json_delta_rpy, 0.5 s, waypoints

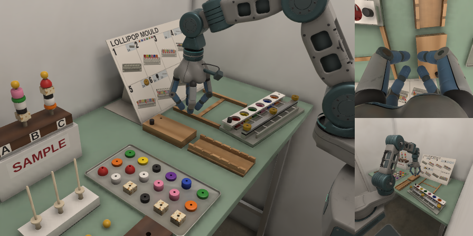R 637 32 950, -1 0 -100, 75 66 0, 29, tips 0 -24 157, 24 0 157, 0 24 157, -24 0 157. Base. Camera 143 758 1434, 51 -68 -52, -79 -62 4

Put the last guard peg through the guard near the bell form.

{"arm": {"position": {"x": 85.5, "y": 72.8, "z": -24.5}, "rotation": {"roll": -0.2, "pitch": -0.2, "yaw": 3.0}, "thumb": {"thumb_x": 0.0, "thumb_y": 0.4, "thumb_z": 0.1}, "index": {"index_x": 0.4, "index_y": 0.0, "index_z": 0.5}, "middle": {"middle_x": 0.0, "middle_y": 0.1, "middle_z": 0.0}, "ring": {"ring_x": -0.1, "ring_y": 0.0, "ring_z": 0.0}}}
